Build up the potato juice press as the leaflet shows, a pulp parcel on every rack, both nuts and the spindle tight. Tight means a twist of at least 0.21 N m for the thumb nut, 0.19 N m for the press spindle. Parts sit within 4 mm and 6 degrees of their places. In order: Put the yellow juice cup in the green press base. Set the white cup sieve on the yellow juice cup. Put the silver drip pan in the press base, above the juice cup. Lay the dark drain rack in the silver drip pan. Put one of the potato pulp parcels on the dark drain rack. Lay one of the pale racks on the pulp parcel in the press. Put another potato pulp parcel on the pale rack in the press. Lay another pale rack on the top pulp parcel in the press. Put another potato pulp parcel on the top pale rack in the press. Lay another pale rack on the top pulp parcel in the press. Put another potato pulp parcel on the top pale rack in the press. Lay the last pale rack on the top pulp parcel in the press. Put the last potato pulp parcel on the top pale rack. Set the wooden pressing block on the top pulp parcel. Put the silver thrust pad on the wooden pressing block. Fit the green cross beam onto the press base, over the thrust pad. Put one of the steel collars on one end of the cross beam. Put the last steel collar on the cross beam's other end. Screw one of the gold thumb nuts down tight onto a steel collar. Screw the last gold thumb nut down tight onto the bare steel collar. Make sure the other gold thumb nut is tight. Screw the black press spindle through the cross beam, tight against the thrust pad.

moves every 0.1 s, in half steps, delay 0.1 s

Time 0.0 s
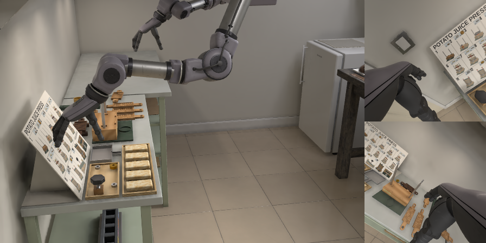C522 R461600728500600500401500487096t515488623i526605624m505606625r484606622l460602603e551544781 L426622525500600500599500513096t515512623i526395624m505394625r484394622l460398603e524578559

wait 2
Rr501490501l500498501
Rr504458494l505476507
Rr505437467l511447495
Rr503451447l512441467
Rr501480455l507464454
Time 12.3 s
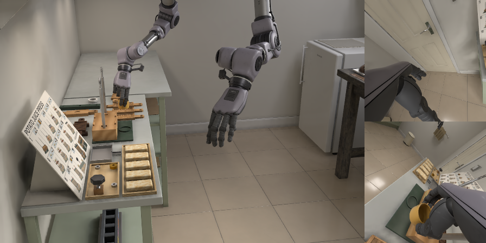C522 R431660708479598498510500401043t515518624i523576626m505575625r488543556l472540550e485576786 L529622528500600500561500579096t515512623i526395624m505394625r484394622l460398603e575578622

R511540424500496500500t503530492i499484497m500486496
R508528447t503531491m500485495
R503516470500498500500i499483496
R503506488
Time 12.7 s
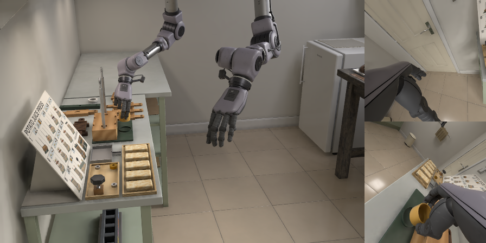C522 R433668692479598497513500401042t515518624i523576626m505575625r488543556l472540550e490586768 L529622528500600500561500579096t515512623i526395624m505394625r484394622l460398603e575578622

hold
hold
R500518503497500500500t503530492i499484497m500486496
R498534504494500499500
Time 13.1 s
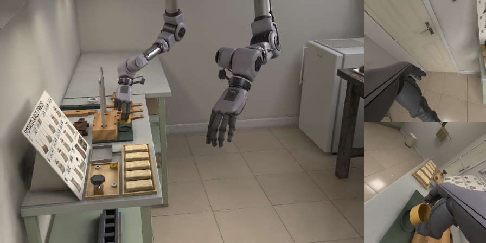C522 R434669691479598497514500401042t515518624i523576625m505575625r488543556l472540550e491587766 L529622528500600500561500579096t515512623i526395624m505394625r484394622l460398603e575578622

R497540502
R498538501t503528493i499485497m500487496
R502530499t503527493i499486497
R502518499
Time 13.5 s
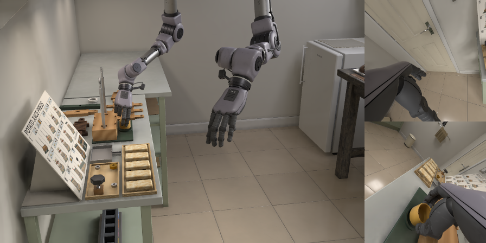C522 R433676691480598495514498401042t515518624i523576625m505575625r488543556l472540550e488588764 L529622528500600500561500579096t515512623i526395624m505394625r484394622l460398603e575578622

R501510502m500488496
Rt503529493m500488497
Rt503531492i499486498
hold
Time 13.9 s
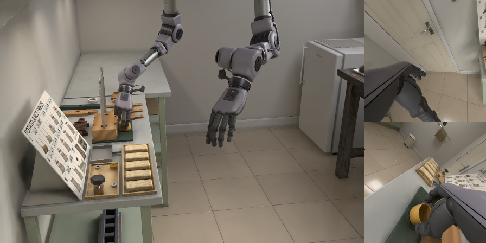C522 R433678691479598494513497401042t515517624i523575625m505574624r488543556l472540550e488588763 L529622528500600500561500579096t515512623i526395624m505394625r484394622l460398603e575578622

R503506500
R503500500
R503492500
R503488500
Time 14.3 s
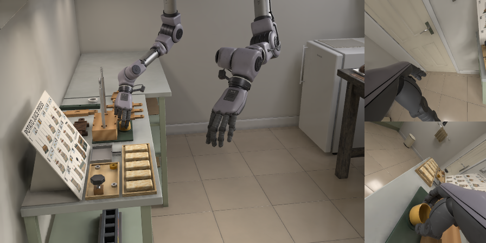C522 R433678691480598494513497401042t515518624i523575625m505574625r488543556l472540550e488588763 L529622528500600500561500579096t515512623i526395624m505394625r484394622l460398603e575578622

R500484500t502525494i499487498m500489497
Rt502519496i499490498m500491497
R500494500t502518496
hold
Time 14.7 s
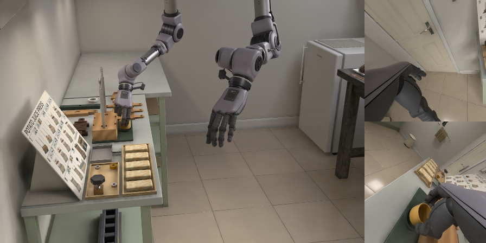C522 R433675691480598495514498401043t515518624i523576626m505575625r488543556l472540550e489587764 L529622528500600500561500579096t515512623i526395624m505394625r484394622l460398603e575578622

Rt501520496m500491498
R500502500t502527493i499486497m500488496
R497510500t502531492i499484497m500486496
R494518499501500502500t503532491
